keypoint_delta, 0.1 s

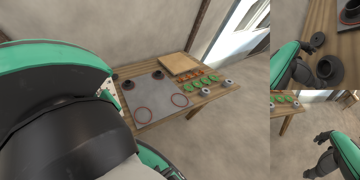R 562 263 -8, 0 100 0, 67 0 75, 84, tips 15 -3 125, 24 96 126, 6 97 125, -10 40 66, -21 40 59. L -334 517 565, 0 100 0, -61 0 -79, 84, tips 15 3 124, 24 -96 125, 6 -96 125, -10 -41 66, -21 -39 60. Base. Head 52 48. Camera 587, -4 77 64, 100 5 0

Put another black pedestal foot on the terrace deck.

R500500500t500500500i500500500m500500500r500500499l500500500 L500505499497501497503501504t500499499m500500499r500500500l500500500 E499500
